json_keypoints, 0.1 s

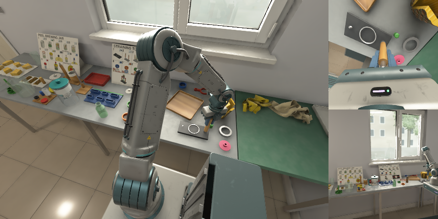R -141 -426 117, 0 -1 -100, -83 -55 0, 21. Base. Head -72 49. Camera -52 76 734, 21 -63 -75, -95 -32 0
{"arm": {"points": [-141.2, -425.5, 236.7, -124.1, -414.9, 116.6, -158.3, -437.6, 116.7]}, "base": [0.0, 0.0, 0.000], "head": [-1.248, 0.850]}

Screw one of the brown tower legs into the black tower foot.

{"arm": {"points": [-138.9, -425.1, 235.6, -129.2, -425.2, 115.5, -149.4, -426.2, 115.6]}, "base": [-0.1, 0.0, 0.000]}
